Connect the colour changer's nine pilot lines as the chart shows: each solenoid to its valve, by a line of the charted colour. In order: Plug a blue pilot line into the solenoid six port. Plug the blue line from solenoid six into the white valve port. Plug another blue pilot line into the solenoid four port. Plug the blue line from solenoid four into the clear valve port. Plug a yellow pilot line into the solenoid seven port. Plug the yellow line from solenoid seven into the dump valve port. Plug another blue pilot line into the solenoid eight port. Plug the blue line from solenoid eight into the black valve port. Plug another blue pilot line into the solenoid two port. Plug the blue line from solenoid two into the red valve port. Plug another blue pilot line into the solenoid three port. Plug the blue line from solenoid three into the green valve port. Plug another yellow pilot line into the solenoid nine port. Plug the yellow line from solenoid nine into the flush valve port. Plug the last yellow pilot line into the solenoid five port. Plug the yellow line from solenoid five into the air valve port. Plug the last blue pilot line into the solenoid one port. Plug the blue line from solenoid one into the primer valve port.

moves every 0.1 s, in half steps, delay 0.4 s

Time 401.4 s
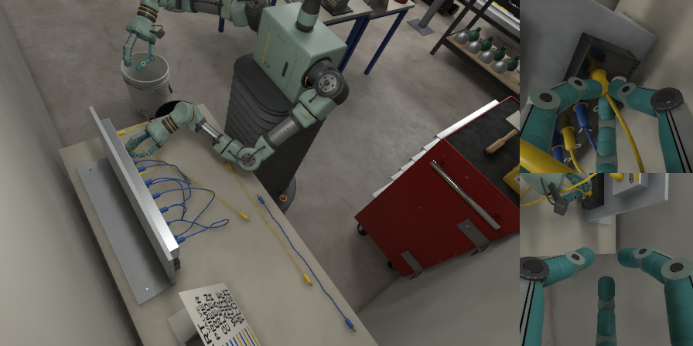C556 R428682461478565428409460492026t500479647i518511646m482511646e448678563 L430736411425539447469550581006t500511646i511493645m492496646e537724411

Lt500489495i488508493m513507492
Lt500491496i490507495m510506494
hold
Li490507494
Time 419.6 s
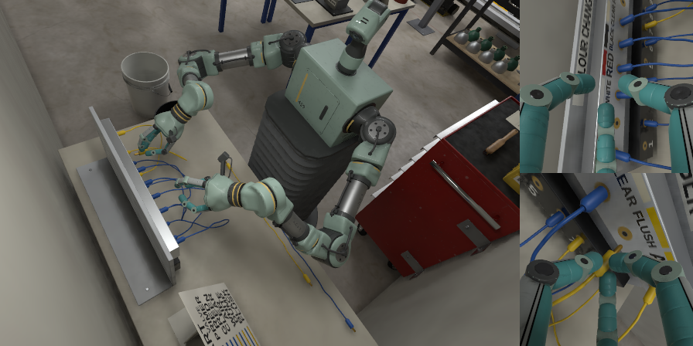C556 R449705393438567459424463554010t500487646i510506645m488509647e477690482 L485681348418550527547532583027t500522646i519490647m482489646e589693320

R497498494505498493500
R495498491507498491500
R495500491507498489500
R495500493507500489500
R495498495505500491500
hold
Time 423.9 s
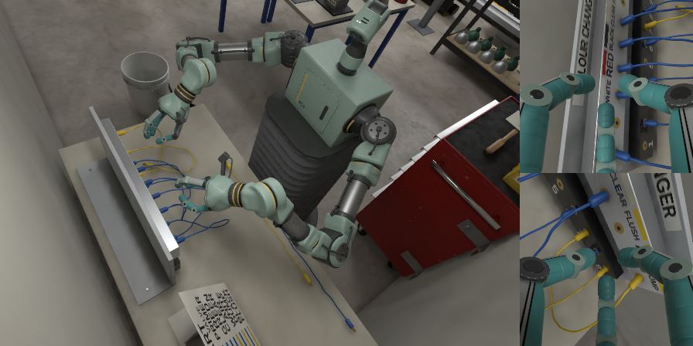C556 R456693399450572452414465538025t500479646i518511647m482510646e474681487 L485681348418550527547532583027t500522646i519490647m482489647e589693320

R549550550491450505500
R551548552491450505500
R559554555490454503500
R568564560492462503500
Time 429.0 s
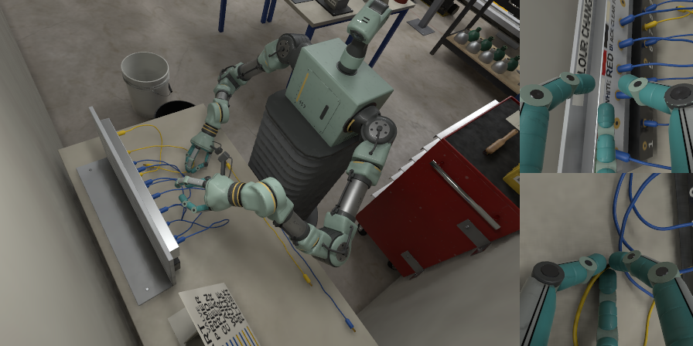C556 R483751409467563430408461509004t500492646i509506647m491507647e513730518 L485681348418550527547532583027t500522646i519490647m482489647e589693320

R512470515500494500500t500502499i495497498m504496498
R515460520500488502500t500508497i492495495m508494495
R517458524500482502500t500513495i488494492m513492492
R517462524500478500500t500512494i487494491m513491491
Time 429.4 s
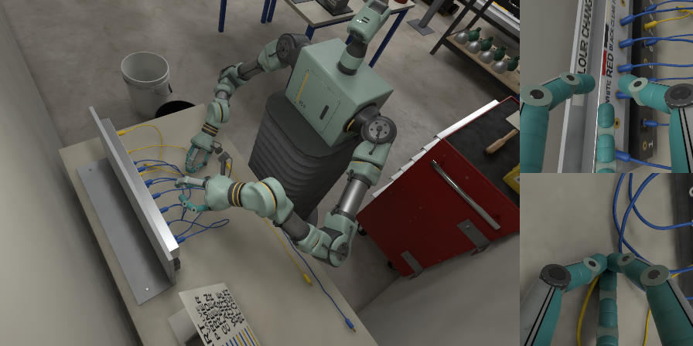C556 R483751409467563430408462509000t500493648i506504649m492507649e513730518 L485681348418550527547532583027t500522646i519490647m482489647e589693320

R515468520500482500500t500511494i487492491m513491491
R512476515500486500500t500511494m513490491
hold
Rt500512494i486491491m514490491
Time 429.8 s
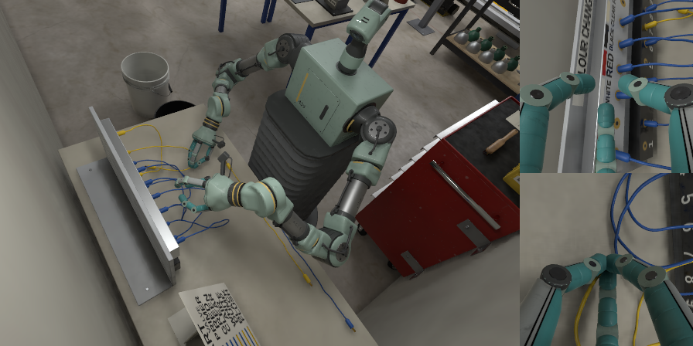C556 R485745412471563428408461503000t500494648i505503648m493506648e511726521 L485681348418550527547532583027t500522646i519490647m482489646e589693320

hold
Ri486491490m514490490
Ri485491490m515489490
Ri485490490
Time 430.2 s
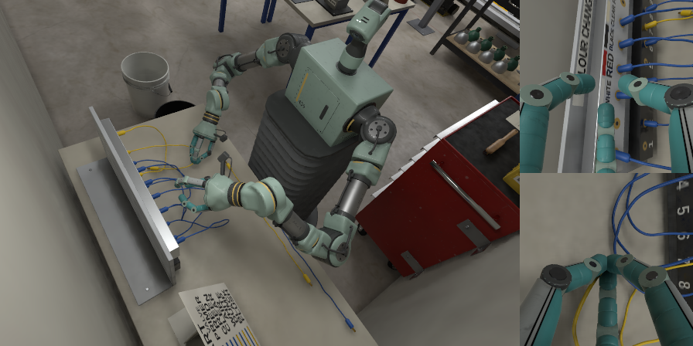C556 R487742414476563426408461496000t500494647i505504648m494506648e507721525 L485681348418550527547532583027t500522646i519490647m482489647e589693320

Rt500513493
Ri484490489m516489489
hold
Rt500514493
Ri483489488m517488488
Rt500514492
hold
Rt500514492
R502494502i482488487m518487487
R508484501t500515492
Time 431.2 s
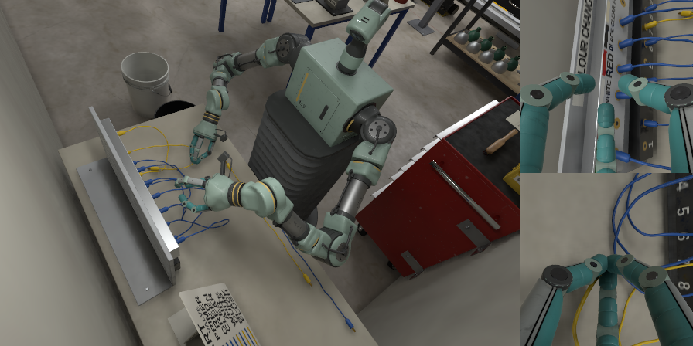C556 R487742414476563426408461496000t500495648i505504648m494506648e507721526 L485681348418550527547532583027t500522646i519490647m482489647e589693320

R514470502
R522450501500494500500t500515491i481488486m519487486
R524436499500484500500
R524428497500470500500
R520428498500460500500
R516428496500454500500
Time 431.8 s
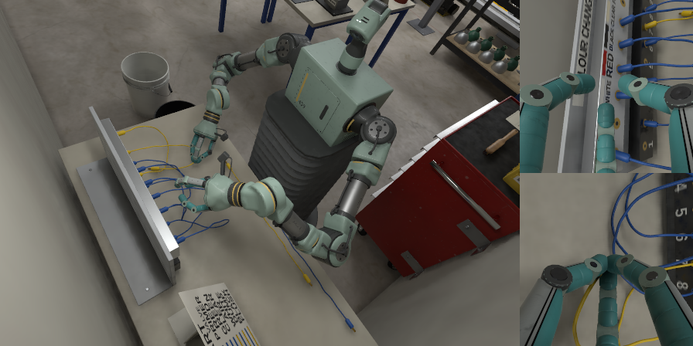C556 R488741414477563426408461496000t500495648i505504648m494506648e507720526 L485681348418550527547532583027t500522646i519490647m482489647e589693320

R512428497500450500500
R509424495500450500500
R507422495500450498500
R503422494500450498500
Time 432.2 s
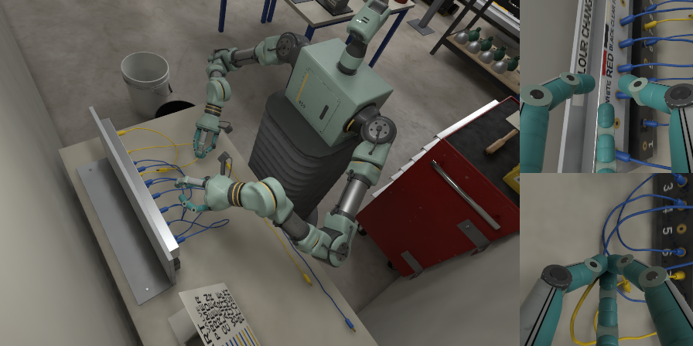C556 R491731414486563424409461485000t500495647i505504648m494506648e500713526 L485681348418550527547532583027t500522646i519490647m482489647e589693320

R501424494500450498500
R499426494500454500500e463462462
R499430494498458500500e467468460
R501438496498470500500e473474465
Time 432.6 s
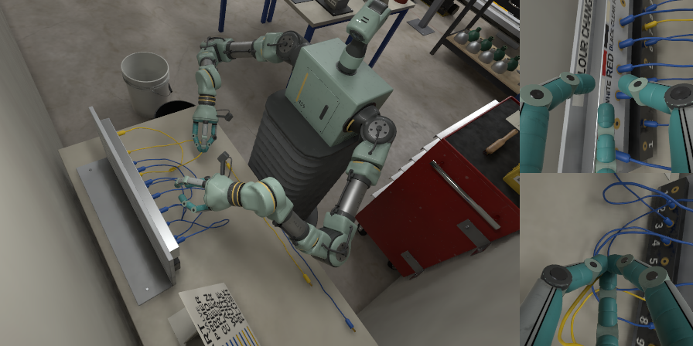C556 R493720413506563423417461461000t500495647i505504648m494506648e491701526 L485681348418550527547532583027t500522646i519490647m482489647e589693320

R502450498
R504466500500492500500
R502482500500496500500
hold
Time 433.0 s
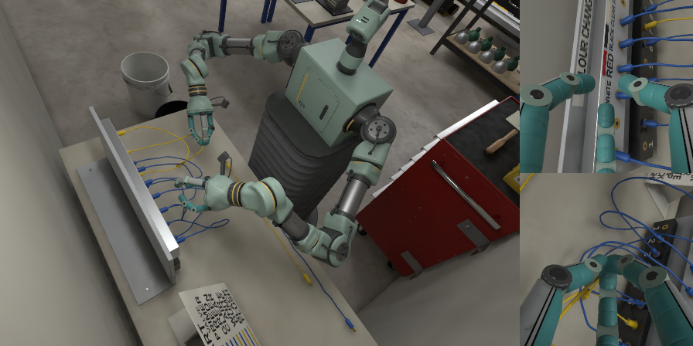C556 R493708412526563427429461441000t500495647i505504648m494505648e485694521 L485681348418550527547532583027t500522646i519490647m482489647e589693320

hold
hold
hold
hold
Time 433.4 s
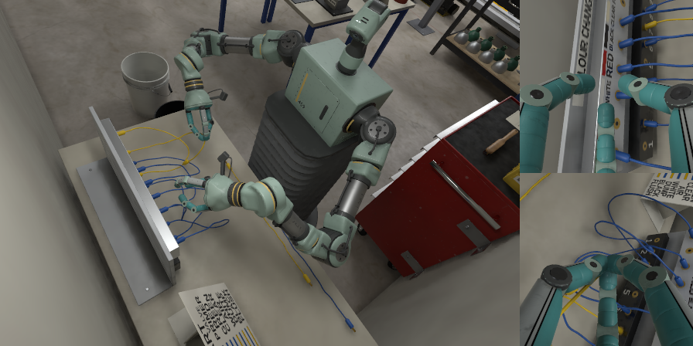C556 R494702412532563429434461436000t500495647i505504648m494505648e482690518 L485681348418550527547532583027t500522646i519490647m482489647e589693320

hold
hold
hold
hold
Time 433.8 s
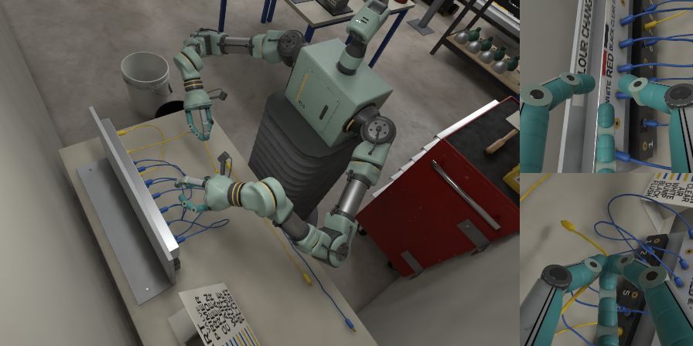C556 R493702411532563429434461436000t500495647i505504648m494505648e482690518 L485681348418550527547532583027t500522646i519490647m482489646e589693320

hold
hold
hold
hold
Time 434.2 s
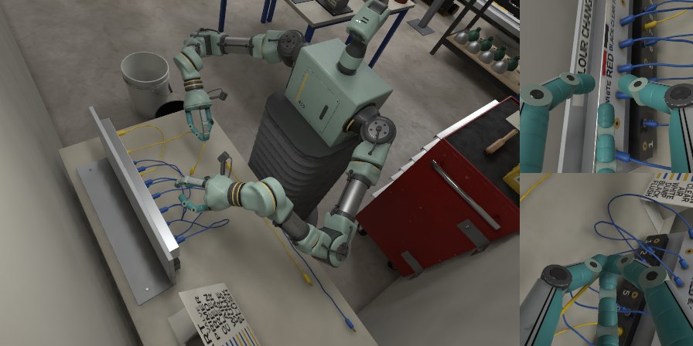C556 R493702411532563429434461436000t500495647i505504648m494505648e482690518 L485681348418550527547532583027t500522646i519490647m482489646e589693320

hold
hold
hold
hold
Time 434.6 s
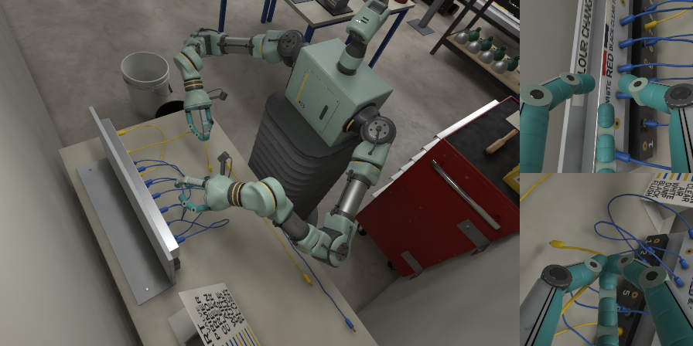C556 R493702411532563429434461436000t500495647i505504648m494505648e482690518 L485681348418550527547532583027t500522646i519490647m482489647e589693320

hold
hold
hold
hold
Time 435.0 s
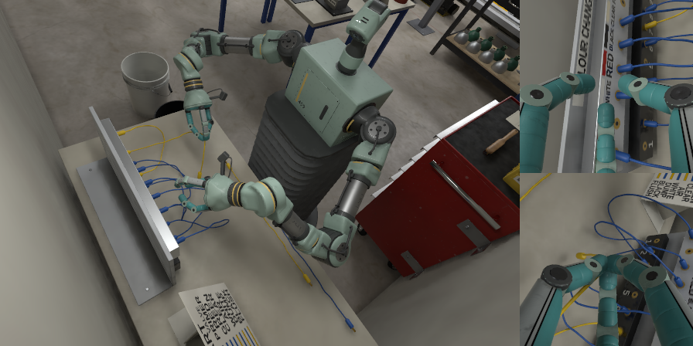C556 R493702411532563429434461436000t500495647i505504648m494505648e482690518 L485681348418550527547532583027t500522646i519490647m482489646e589693320

hold
hold
hold
hold
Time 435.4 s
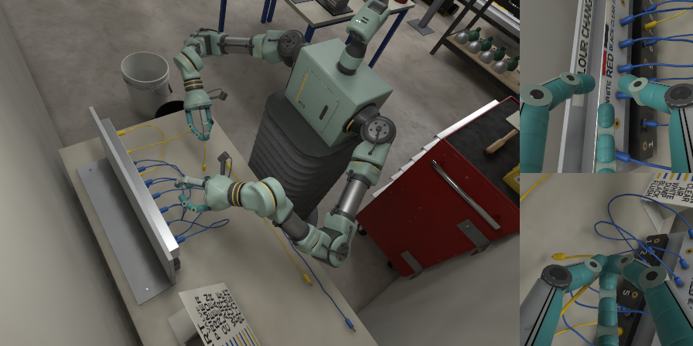C556 R493702411532563429434461436000t500495647i505504648m494505648e482690518 L485681348418550527547532583027t500522646i519490647m482489646e589693320

hold
hold
hold
hold
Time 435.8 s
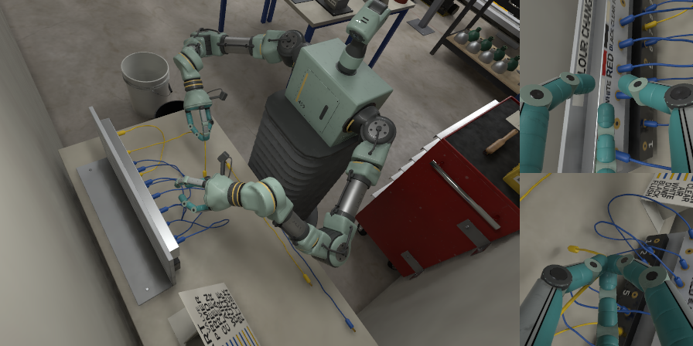C556 R493702411532563429434461436000t500495647i505504648m494505648e482690518 L485681348418550527547532583027t500522646i519490647m482489646e589693320

hold
hold
hold
hold
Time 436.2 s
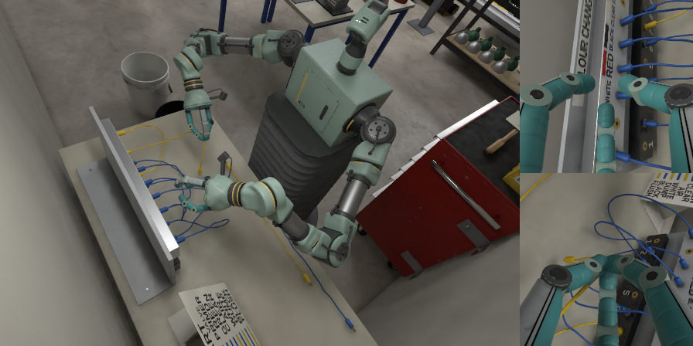C556 R493702411532563429434461436000t500495647i505504648m494505648e482690518 L485681348418550527547532583027t500522646i519490647m482489647e589693320

hold
hold
hold
hold
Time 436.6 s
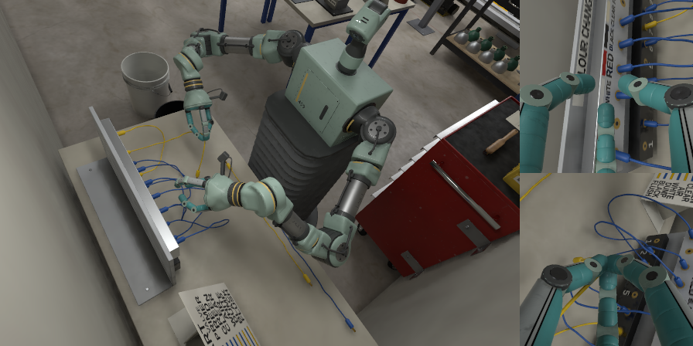C556 R493702411532563429434461436000t500495647i505504648m494505648e482690518 L485681348418550527547532583027t500522646i519490647m482489647e589693320

hold
hold
hold
hold
